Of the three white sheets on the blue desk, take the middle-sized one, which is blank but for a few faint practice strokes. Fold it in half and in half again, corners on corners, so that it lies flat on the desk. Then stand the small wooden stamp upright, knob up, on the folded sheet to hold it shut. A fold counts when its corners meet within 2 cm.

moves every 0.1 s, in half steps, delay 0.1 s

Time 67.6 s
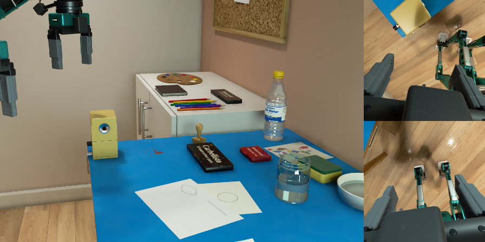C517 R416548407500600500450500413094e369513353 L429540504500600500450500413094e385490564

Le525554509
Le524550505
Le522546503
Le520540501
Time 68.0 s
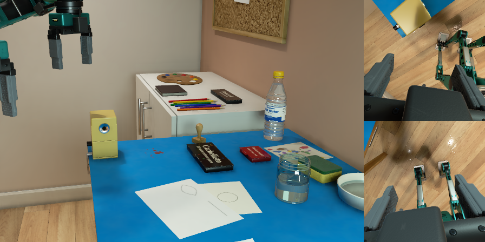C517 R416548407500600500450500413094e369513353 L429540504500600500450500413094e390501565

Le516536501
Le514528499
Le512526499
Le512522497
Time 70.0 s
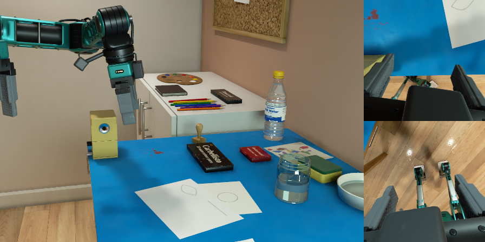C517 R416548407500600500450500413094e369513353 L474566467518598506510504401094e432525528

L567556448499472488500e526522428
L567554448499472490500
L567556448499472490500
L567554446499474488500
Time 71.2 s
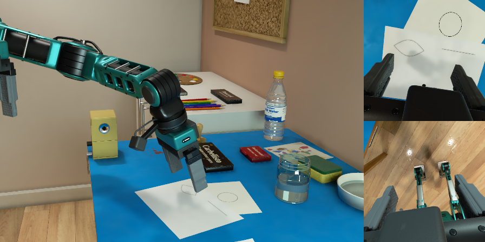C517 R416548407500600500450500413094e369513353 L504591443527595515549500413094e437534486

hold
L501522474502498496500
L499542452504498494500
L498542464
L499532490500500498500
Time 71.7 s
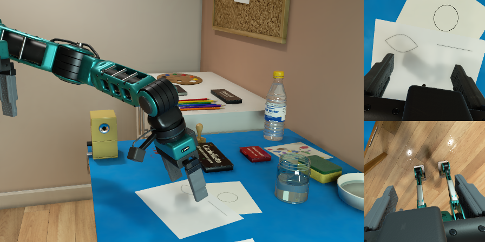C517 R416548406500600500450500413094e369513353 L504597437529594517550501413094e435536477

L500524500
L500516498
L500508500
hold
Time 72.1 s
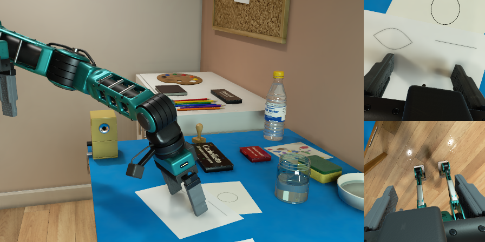C517 R416548406500600500450500413094e369513353 L504601437530594517550500413094e434537476

hold
L500504500500500500490
L500504500500500500490
L500504500500500500490
hold
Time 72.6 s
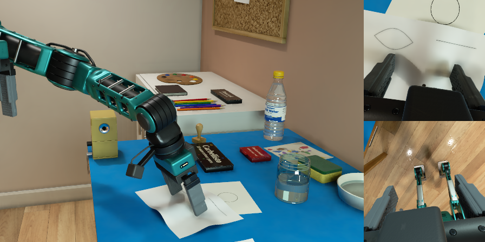C517 R416548407500600500450500413094e369513353 L504601437530594517550500413084e434537476

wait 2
L500504500500500500490
L500504500500500500490
L500504500500500500490
L500504500500500500497
L500504502500500500504
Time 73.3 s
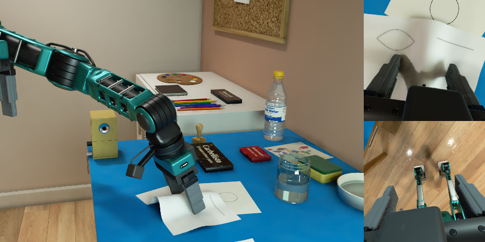C517 R416548407500600500450500413094e369513353 L504601436530594517550500413075e434537476

hold
L500504502500500500490
L498504500500500500490
L500504500500500500490
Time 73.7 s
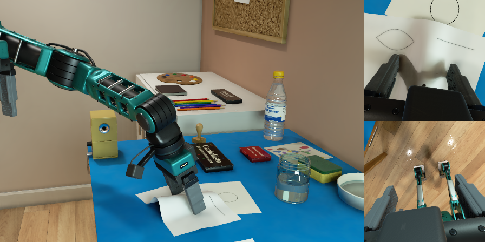C517 R416548407500600500450500413094e369513353 L504601437530594517550500413076e434537476

hold
hold
L500504502
L500504502500500500492
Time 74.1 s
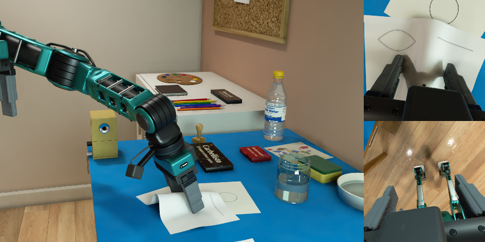C517 R416548407500600500450500413094e369513353 L504601436530594517550500413069e434537476

hold
hold
hold
L500504500500500502495
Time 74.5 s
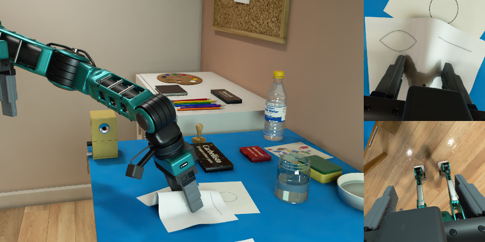C517 R416548407500600500450500413094e369513353 L504601437530594517550500413061e434537476

hold
hold
hold
L500502502500500500493
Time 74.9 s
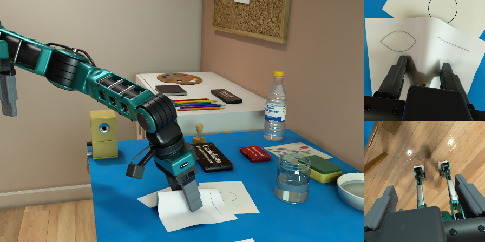C517 R416548407500600500450500413094e369513353 L504601436530594517550500413056e434537475

hold
hold
hold
L500500500500500500495
L500498500
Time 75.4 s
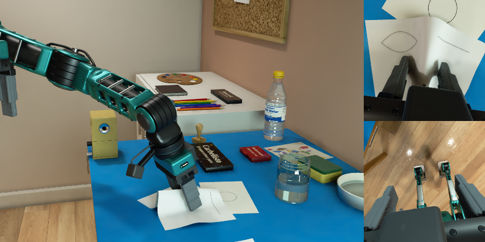C517 R416548407500600500450500413094e369513353 L504601437530594517550500413045e434537476

L500496500500500500493
L500492500
L500490500500500500494
L500490500
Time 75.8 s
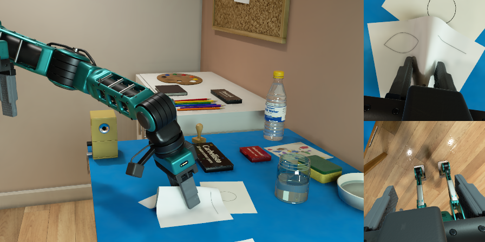C517 R416548407500600500450500413094e369513353 L504600437530594517550500413033e434537477

L500490500500500500494
L500490500
L500488500500500500494
L500486500
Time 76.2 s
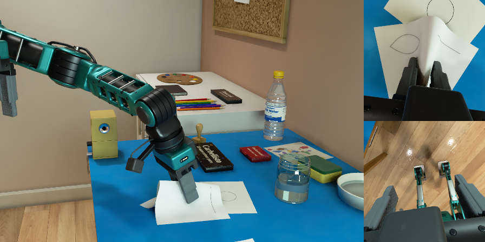C517 R416548407500600500450500413094e369513353 L504597437530594517550500413021e435536478

L500486500500500500493
L500488500
L500488500500500500494
L500486500500500500494
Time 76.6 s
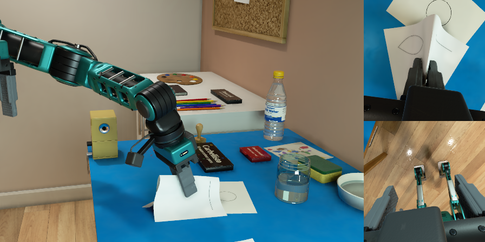C517 R416548407500600500450500413094e369513353 L504594437530594517550500413008e435535478

L500482500
L500480500
L500478500
L500476500
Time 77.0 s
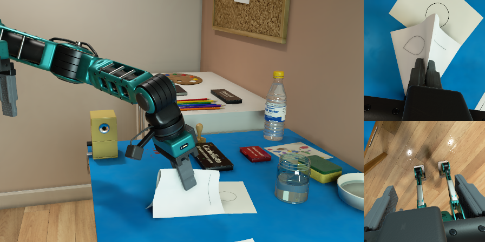C517 R416548407500600500450500413094e369513353 L504590437530594517550500413006e436533480

L500470500
L500462500
L500468500
L500486500
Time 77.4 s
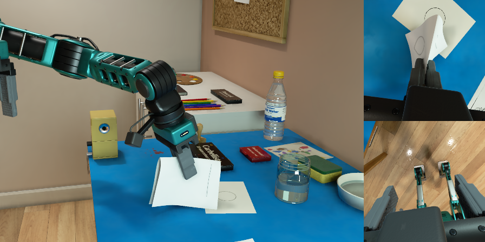C517 R416548407500600500450500413094e369513353 L504583437530594517550500413006e437530481

L500498500
hold
hold
hold
hold
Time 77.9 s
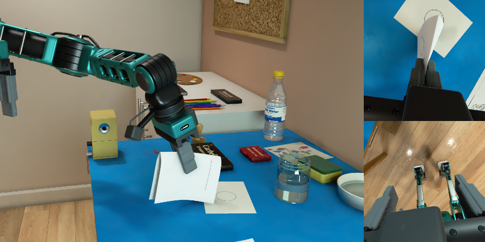C517 R416548407500600500450500413094e369513353 L504582437530594517550500413006e437530480

hold
hold
hold
hold
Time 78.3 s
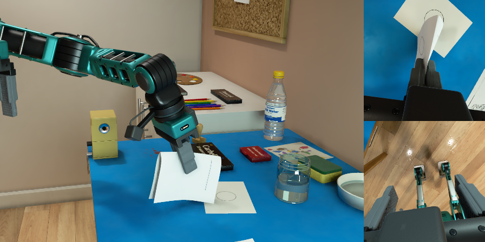C517 R416548407500600500450500413094e369513353 L504582437530594517550500413006e437530480

hold
hold
hold
hold
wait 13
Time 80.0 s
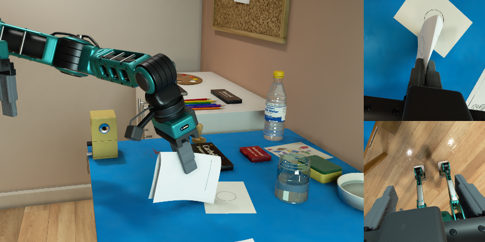C517 R416548407500600500450500413094e369513353 L504582437530594517550500413006e437530480

hold
hold
hold
hold
hold
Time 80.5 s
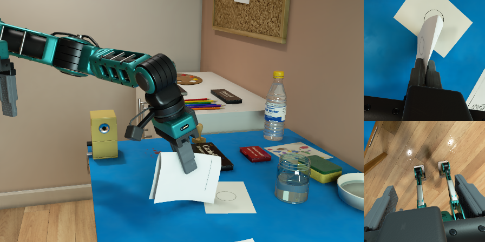C517 R416548407500600500450500413094e369513353 L504582437530594517550500413006e437530480

hold
hold
hold
hold
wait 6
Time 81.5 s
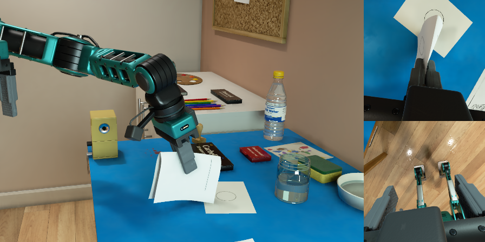C517 R416548407500600500450500413094e369513353 L504582437530594517550500413006e437530480

hold
hold
hold
hold
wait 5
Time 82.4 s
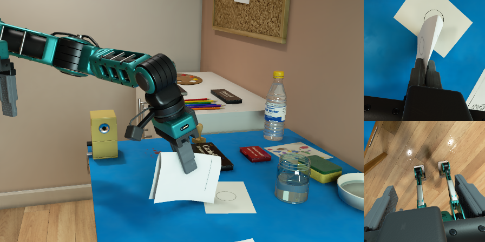C517 R416548407500600500450500413094e369513353 L504582437530594517550500413006e437530480

hold
hold
hold
hold
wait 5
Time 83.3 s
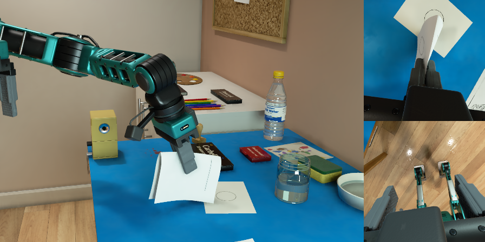C517 R416548407500600500450500413094e369513353 L504582437530594517550500413006e437530480

hold
hold
hold
hold
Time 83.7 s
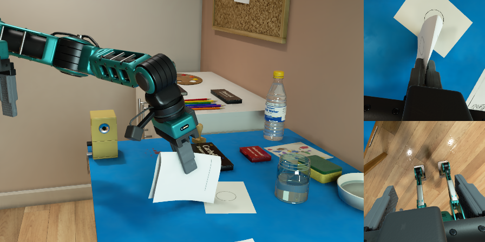C517 R416548407500600500450500413094e369513353 L504582437530594517550500413006e437530480

hold
hold
hold
hold
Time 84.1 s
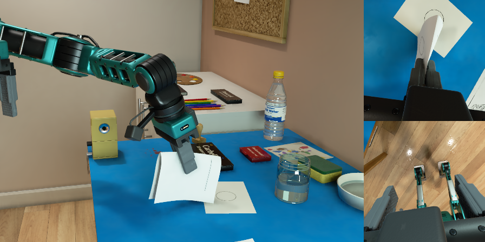C517 R416548407500600500450500413094e369513353 L504582437530594517550500413006e437530480

hold
hold
hold
hold
hold
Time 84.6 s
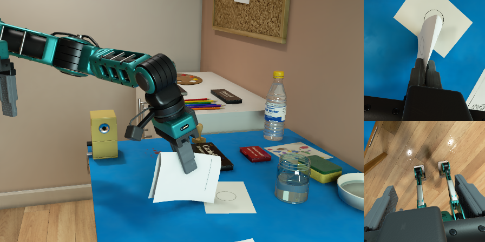C517 R416548407500600500450500413094e369513353 L504582437530594517550500413006e437530480

hold
hold
L488494501486500493500
L476488501473500484500e508518600
L470490504467500482500
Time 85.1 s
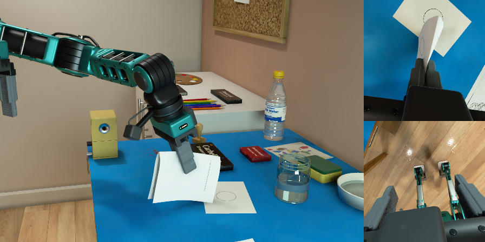C517 R416548406500600500450500413094e369513353 L502581437534594510550491414006e438532491

L468496498465500482500
L472502496465500480500
L472508496465500480500
L470512498465500482500
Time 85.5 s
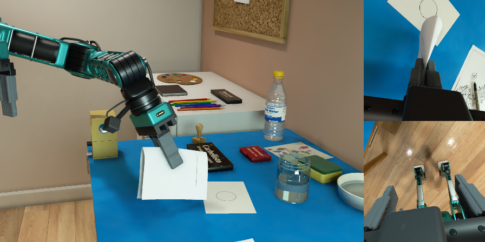C517 R416548407500600500450500413094e369513353 L496580436548587486546462420006e435538511

L470516498467500482500
L482524497469500484500
L494530496473500486500
L498532502481502489500
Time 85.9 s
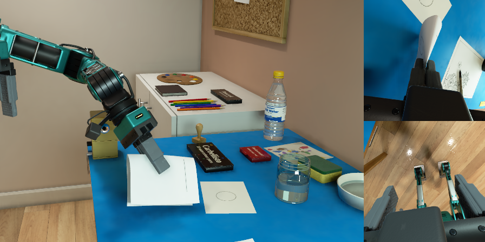C517 R416548407500600500450500413094e369513353 L491585435559574467540438432006e429544522

L495532510490502495500e487508523
L491532517498500500500
L489530521506500504500
L489526519510500505500
